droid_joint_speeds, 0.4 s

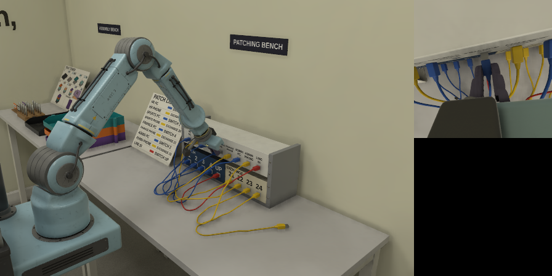R joints -10 42 -6 103 9 2 -3, 682 47 904, 56 -1 -83, -1 -100 0, 14. Torso joints 513. Base. Camera -250 -969 1446, 62 71 -33, 75 -66 0

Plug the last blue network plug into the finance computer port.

[0.00, 0.07, -0.01, -0.16, -0.03, 0.11, -0.03, 0.89, 0.000, 0.000, 0.000, 0.000]
